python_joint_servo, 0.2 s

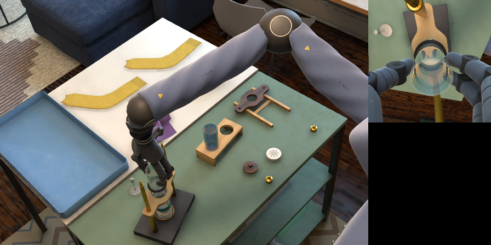R joints 117 -8 -115 82 -66 30 -18, 724 261 260, 0 0 -100, -95 -32 0, 44, tips 0 -33 176, 15 33 177, -15 33 178. Torso joints 683. Camera -234 614 1576, 60 -31 -73, -56 -82 -11
arm.servo_j([2.036, -0.134, -2.001, 1.433, -1.145, 0.530, -0.317])
arm.gripper.move(0.044)
arm.move_thumb(0.000, -0.033, 0.176)
arm.move_index(0.015, 0.033, 0.177)
arm.move_middle(-0.015, 0.033, 0.178)
torso.move(0.683)

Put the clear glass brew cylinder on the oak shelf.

arm.servo_j([2.030, -0.133, -2.003, 1.435, -1.142, 0.523, -0.316])
arm.gripper.move(0.029)
arm.move_thumb(0.000, -0.019, 0.172)
arm.move_index(0.015, 0.021, 0.174)
arm.move_middle(-0.015, 0.021, 0.175)
